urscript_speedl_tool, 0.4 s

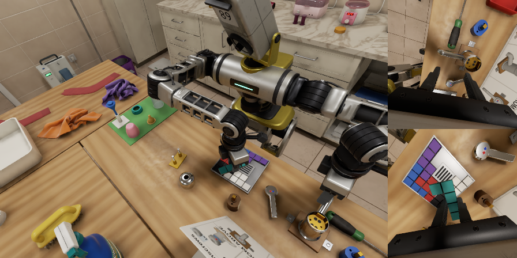R 57 620 377, 0 100 0, 30 0 -95, 24. L 286 557 241, 0 100 0, -65 0 -76, 57. Base. Camera 714, -9 74 67, 99 13 0

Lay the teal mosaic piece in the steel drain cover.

speedl(in_tool([0.161, 0.050, 0.079, 0.00, 0.00, -1.16]), a=5) # right
rq_move(223) # right
speedl(in_tool([0.000, 0.000, 0.000, 0.00, 0.00, 0.00]), a=5) # left
rq_move(122) # left
set_base([0.000, 0.000, 0.000])
